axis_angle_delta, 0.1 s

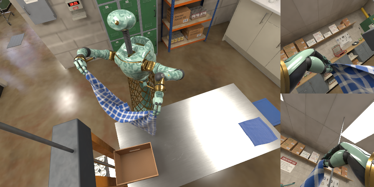R 477 38 669, 48 85 -22, 32 7 95, 0, tips 11 34 105, 18 41 105, 3 38 105. L 456 392 478, 66 8 -74, -62 -49 -61, 0, tips 13 -34 105, 19 -43 106, 3 -38 105. Camera 722 527 1122, -44 -34 -83, -46 88 -11

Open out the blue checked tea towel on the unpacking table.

right position: 1.6 0.9 -2.4; rotation: -0.57 0.03 -0.82 5.5; thumb: 0.4 2.4 -1.1; index: -0.3 -1.6 -0.8; middle: 0.1 -0.7 -0.4
left position: -0.5 4.1 1.4; rotation: 0.69 -0.27 0.67 7.5; thumb: 0.2 -2.4 -1.0; index: -0.4 1.7 -0.8; middle: 0.1 0.7 -0.4
